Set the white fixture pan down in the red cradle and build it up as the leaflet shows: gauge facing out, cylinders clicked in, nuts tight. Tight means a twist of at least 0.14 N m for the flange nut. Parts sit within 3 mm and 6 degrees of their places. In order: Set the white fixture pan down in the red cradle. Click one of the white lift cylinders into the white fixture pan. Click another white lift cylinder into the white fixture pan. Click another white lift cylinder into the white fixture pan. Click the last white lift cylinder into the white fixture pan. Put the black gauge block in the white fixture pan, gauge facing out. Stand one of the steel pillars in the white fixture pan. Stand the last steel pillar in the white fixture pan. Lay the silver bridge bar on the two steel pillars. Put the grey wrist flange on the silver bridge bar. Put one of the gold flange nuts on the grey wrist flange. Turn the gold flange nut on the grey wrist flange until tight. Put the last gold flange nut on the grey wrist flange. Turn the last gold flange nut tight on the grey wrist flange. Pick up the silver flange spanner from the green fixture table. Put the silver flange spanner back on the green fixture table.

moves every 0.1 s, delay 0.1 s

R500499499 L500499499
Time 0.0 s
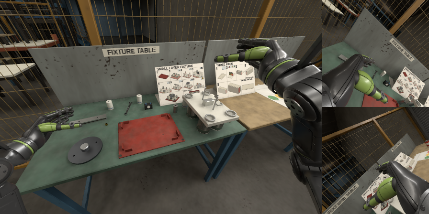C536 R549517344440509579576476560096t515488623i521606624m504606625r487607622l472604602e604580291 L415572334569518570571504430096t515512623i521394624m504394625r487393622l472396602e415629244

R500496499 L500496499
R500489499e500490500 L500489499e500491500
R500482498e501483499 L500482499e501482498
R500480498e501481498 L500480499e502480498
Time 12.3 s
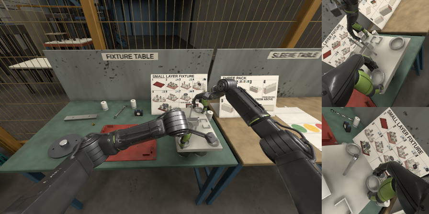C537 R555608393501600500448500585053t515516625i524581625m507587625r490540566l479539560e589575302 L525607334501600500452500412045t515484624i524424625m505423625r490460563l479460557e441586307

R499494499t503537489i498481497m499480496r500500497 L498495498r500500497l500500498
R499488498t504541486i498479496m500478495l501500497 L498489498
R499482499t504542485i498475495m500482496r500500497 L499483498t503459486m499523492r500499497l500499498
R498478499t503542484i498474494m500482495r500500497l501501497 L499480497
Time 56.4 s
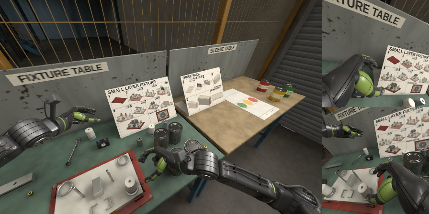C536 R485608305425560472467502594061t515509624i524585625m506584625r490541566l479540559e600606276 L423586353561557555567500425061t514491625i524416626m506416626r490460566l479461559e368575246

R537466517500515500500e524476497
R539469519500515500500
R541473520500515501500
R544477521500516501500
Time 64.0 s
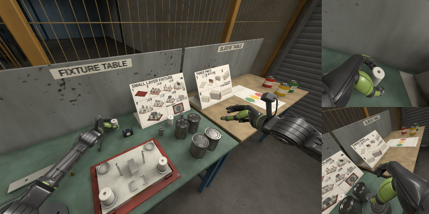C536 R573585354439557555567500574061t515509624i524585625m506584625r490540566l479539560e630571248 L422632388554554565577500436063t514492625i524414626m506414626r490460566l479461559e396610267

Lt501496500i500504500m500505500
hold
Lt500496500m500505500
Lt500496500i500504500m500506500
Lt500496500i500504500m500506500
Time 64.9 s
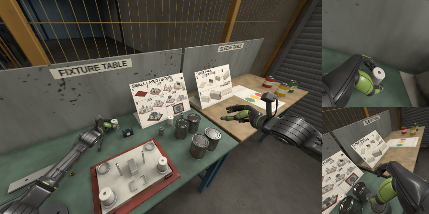C536 R573585354439557555567500574061t515509624i524585625m506584625r490540566l479539560e630571248 L422632388554554565577500436043t515483625i524424626m506427626r490460566l479461559e396610267

Lt500496500i500506500
Lt500495500i500506500
Lt500495500i500502500
Lt500496499i500504499m500503499
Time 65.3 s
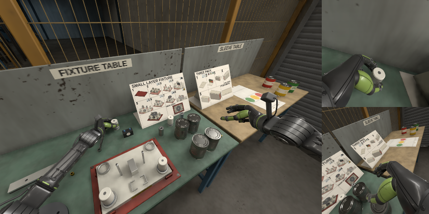C536 R573585354439557555567500574061t515509624i524585625m506584625r490540566l479539560e630571248 L422632388554554565577500436037t515479625i524430626m506426626r490460566l479461559e396610267

Lt500490498i499507498m500506498r500500498l500500498
Lt501483496i499511497m500509497r500500497
Lt501481495r500500497l501500497
Lt502481495i499511497m499508498r500500497
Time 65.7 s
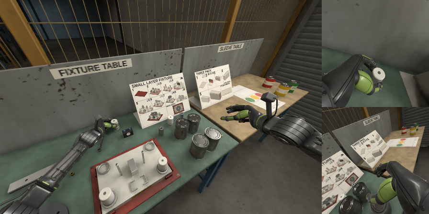C536 R573585354439557555567500574061t515509624i524585625m506584625r490540566l479539560e630571248 L422632388554554565577500436033t515478624i524431625m507428625r490460564l479461557e396610267

Lr500500497l501499498
L500498499r500500497l500500498
L500492499r500500497l500500498
L500484499
L499476499501500500500m500508498r500499497l500499498e492491503
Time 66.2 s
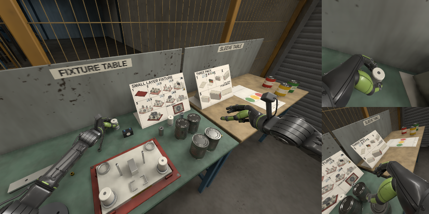C536 R573585354439557555567500574061t515509624i524585625m506584625r490540566l479539560e630571248 L422630388554554565577500436033t515478624i524431625m506429625r490460560l479460554e396610267

L499473499e491489504
L500475499e493491504
L500479499r499499498l500499498
L499489499
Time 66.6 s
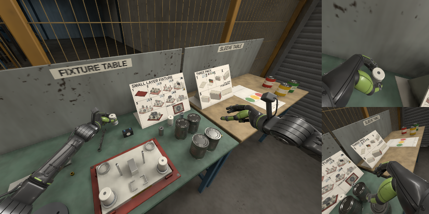C536 R573585354439557555567500574061t515509624i524585625m506584625r490540566l479539560e630571248 L422620388554553565577500436033t515478624i524431625m506429625r490459557l479459552e392606268

hold
L499499499r500498499
hold
L500498497
L502498486500501500500
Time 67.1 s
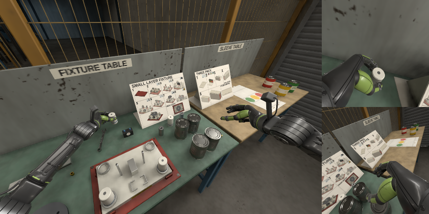C536 R573585354439557555567500574061t515509624i524585625m506584625r490540566l479539560e630571248 L422618388554553565577500436033t515478624i524431625m506429625r490457555l478458551e392605268

L503498472499503500500
L504498459499505500500
L505497450499507501500e474488463
L506497447499507501500e473482461
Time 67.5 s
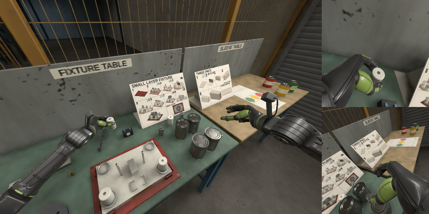C536 R573585354439557555567500574061t515509624i524585625m506584625r490540566l479539560e630571247 L424617374557554562573500432033t515478624i524431625m506429625r490457555l478458551e386604260

L506498447499507500500e475478461
L506498447499507500500e477474461
L506498448499507501500e479471463
L506498453499507501500e482469467
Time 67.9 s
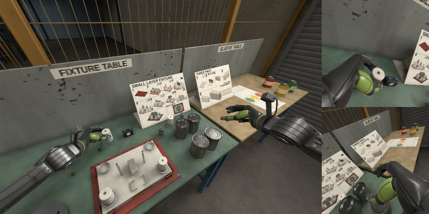C536 R573585354439557555567500574061t515509624i524585625m506584625r490540566l479539560e630571248 L427617351562556555566500425033t515478624i524431625m506429625r490457555l478458551e375596243

L506498457499506500500e484465473
L506497460499506500500e489470473
L506498461499506500500e498485468
L505498461499505500500t503481496i498511498e505497461
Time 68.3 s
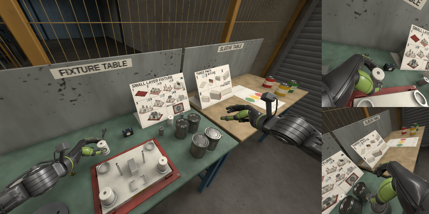C536 R573585355439557555567500574061t515509624i524585625m506584625r490540566l479539560e630571248 L430616332566558548559500419033t515478624i524431625m506429625r490457555l478458551e369582229

L504498464499505500500e509502461
L503497470500504501500e508498468
L502498481e504496480
L501499493500501500500e501497493
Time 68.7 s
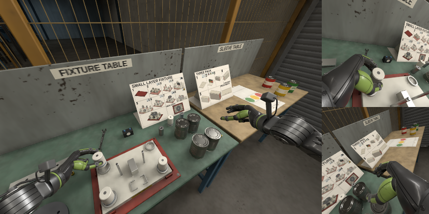C536 R573585355439557555567500574061t515509624i524585625m506584625r490540566l479539560e630571248 L432616318568559544554500416033t515478624i524431626m506429625r490457555l478458551e372581213

Le500499499
hold
hold
hold
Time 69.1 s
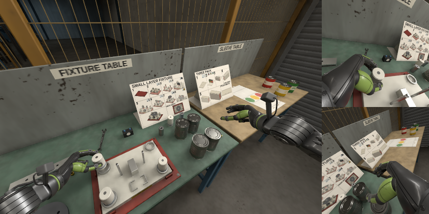C536 R573585355439557555567500574061t515509624i524585625m506584625r490540566l479539560e630571248 L432616317568559543554499416033t515478624i524431626m506429625r490457555l478458551e372581211

L500500499
L501500499
hold
hold
L501507500499500501500
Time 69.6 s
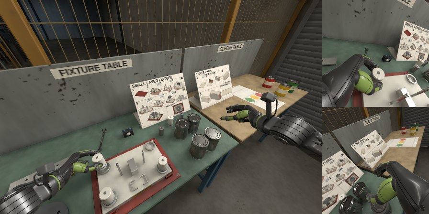C536 R573585355439557555567500574061t515509624i524585625m506584625r490540566l479539560e630571248 L432616317568559543554500416033t515478624i524431626m506429625r490457555l478458551e372581211

L501514501
L500514501500500501500
L500512500
L501510499
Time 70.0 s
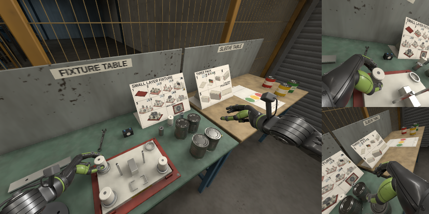C536 R573585355439557555567500574061t515509624i524585625m506584625r490540566l479539560e630571248 L432622318568560543554500416033t516478624i524431626m506429625r490457555l478458551e373584212

L500511498
Lt500483495i498514496
L499507497t497484496
hold
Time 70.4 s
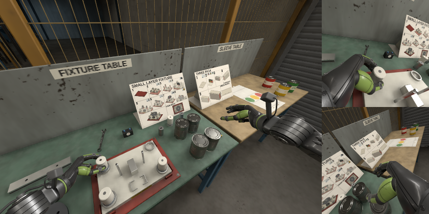C536 R573585355439557555567500574061t515509624i524585625m506584625r490540566l479539560e630571248 L432624318567560543554500416033t518477624i524430626m506428625r490457555l478458551e374587211

hold
L500502499
hold
hold
L500499499
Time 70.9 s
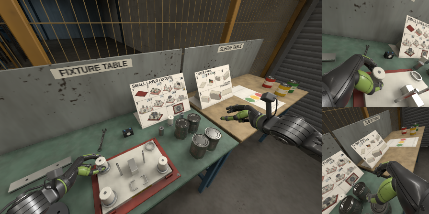C536 R573585355439557555567500574061t515509624i524585625m506584625r490540566l479539560e630571248 L432624318568560543554500416033t517477624i524431626m506428625r490457555l478458551e375587211

L500497499
L501497500t498482496i498512497
L501497500
hold
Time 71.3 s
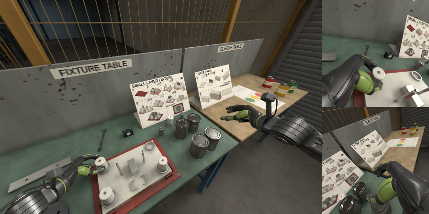C536 R573585355439557555567500574061t515509624i524585625m506584625r490540566l479539560e630571248 L432624318567560543554499416033t516478624i524431626m506428625r490457555l478458551e374586211

hold
hold
L500497499
hold
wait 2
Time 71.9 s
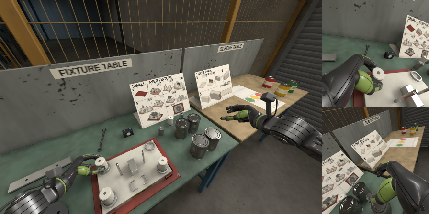C536 R573585354439557555567500574061t515509624i524585625m506584625r490540566l479539560e630571248 L432624318567560543554499416033t515478624i523431626m506428625r490457555l478458551e374586211

L500499500t500491498i500506499m500504499
L500500500500500500500t501500500i500501500m500501500
Lt500502500i500498500m500498500
Lt500504500i500496500m500496500
Lt500509500i500488500m500489500r500501502l500501501
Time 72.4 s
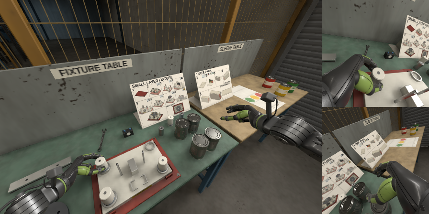C536 R573585355439557555567500574061t515509624i524585625m506584625r490540566l479539560e630571248 L432624318567560543554499416037t515480625i523429626m506427625r490457555l478458551e374586212

Lt500512500i500486500m500488500r500504503l501503503
Lt500508500i500490500m500492500r500501505l501502505
Lr500501504
Lr500500506l500500502
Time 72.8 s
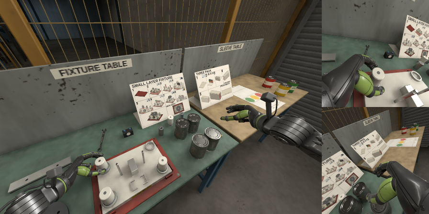C536 R573585355439557555567500574061t515509624i524585625m506584625r490540566l479539560e630571248 L432624318567560543554499416060t515491625i523416626m506415625r490459560l479461555e374586212

L499500499r500501505l500499503
L493497495
L485494490r500500502l500500503
L477491485
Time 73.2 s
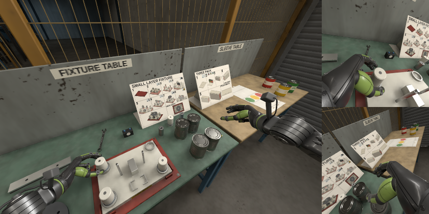C536 R573585355439557555567500574061t515509624i524585625m506584625r490540566l479539560e630571248 L430623316567560543554499416061t515491625i523415626m506415626r490460565l478460558e374585210

L473490483e502473475
L476491485e508486473
L483493490e513503476
L491496495e510507486
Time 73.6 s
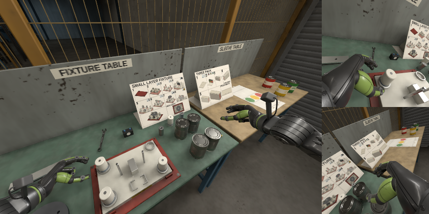C536 R573585355439557555567500574061t515509624i524585625m506584625r490540566l479539560e630571249 L420619310567560543554499416061t515491625i523415626m506415626r490460566l478461559e375575200

hold
hold
hold
hold
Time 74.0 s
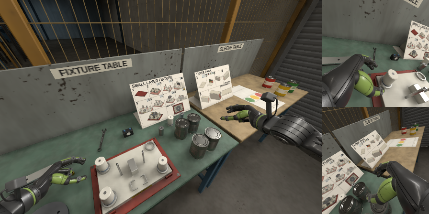C536 R573585355439557555567500574061t515509624i524585625m506584625r490540566l479539560e630571248 L418619309567560543554499416061t515491625i523415626m506415626r490460566l478461559e377577196

hold
L507489507499501500500e499508506
L515479516499502500500t500501500i500499500m500499500e498519516
L524474524500504501500e495527531
L530474530499505502500m500499500e487520547
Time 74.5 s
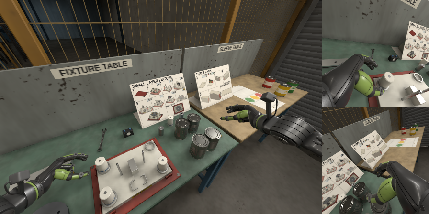C536 R573585355439557555567500574061t515509624i524585625m506584625r490540566l479539560e630571249 L422615313568561541553499415061t515491625i523415626m506415626r490460566l478461559e377581200

L530480530499504501500t500501500e482502555
L526487527500503501500e481487553
L524492525500503501500e485484551
L521495521500503501500
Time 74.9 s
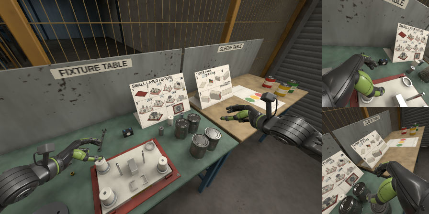C536 R573585354439557555567500574061t515509624i524585625m506584625r490540566l479539560e630571248 L434606324569562536547499412063t515492625i524415626m506414625r490460566l478461559e370583222

L518497519500502501500
L517499517500502500500e504510530
L519498518500502501500e509519531
L525498525500503501500
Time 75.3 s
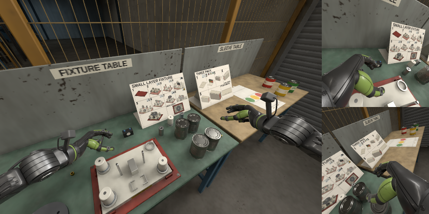C536 R573585354439557555567500574061t515509624i524585625m506584625r490540566l479539560e630571248 L443605333570563533544499410063t515492625i524415626m506414625r490460566l478461559e369583238

L534498533500504501500
L539499537500505502500
L541498538500505502500
L539497537500504501500
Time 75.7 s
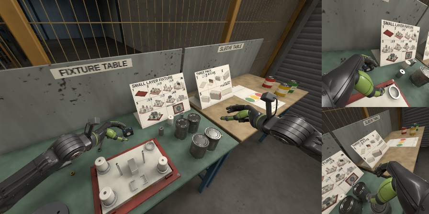C536 R573585354439557555567500574061t515509624i524585625m506584625r490540566l479539560e630571248 L456605347570565529539499408063t515492625i524415626m506414625r490460566l478461559e381598258

L539497537500504501500
L537498537501504502500
L537498537501504502500e537498540
L537499538500504501500
